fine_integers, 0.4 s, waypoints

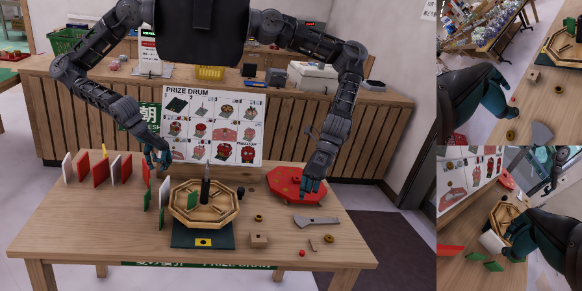R 335 -121 949, 18 0 -98, 4 100 1, 20, tips 15 29 124, 24 64 125, 6 64 125, -10 40 66. L 465 362 973, 0 0 -100, -82 57 0, 30, tips 15 -16 124, 15 -77 125, 7 -43 74, -10 -41 66. Base. Camera 1208 -11 1516, -88 9 -47, 5 99 10
33478,-12054,94876,582,29632,113,1995,1520,2929,12408,2366,6410,12520,631,6438,12535,-978,4002,6619,46490,36172,97280,14516,-27827,-10,2956,1482,-1582,12423,1514,-7745,12536,651,-4329,7397,-986,-4051,6605,0,0,0

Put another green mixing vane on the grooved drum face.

31296,-14866,89905,-2255,29264,202,1989,1532,2936,12409,2368,6404,12522,626,6526,12542,-979,4061,6557,46502,36194,97287,14520,-27831,-18,2950,1481,-1591,12424,1511,-7739,12538,652,-4330,7408,-988,-4050,6615,4,-3,0
